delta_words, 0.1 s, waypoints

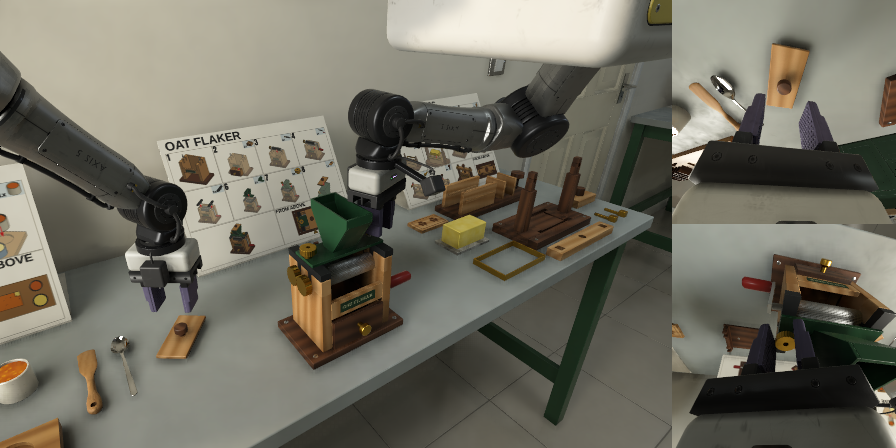R 64 305 603, 0 100 0, -57 0 -82, 25. L -269 413 544, 0 100 0, 100 0 -3, 44. Base. Camera 1349, 0 45 89, 100 1 0

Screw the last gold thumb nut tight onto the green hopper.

R left 1 near 2 cw 9 close 4 L near 1 tipaway 0 B500500500
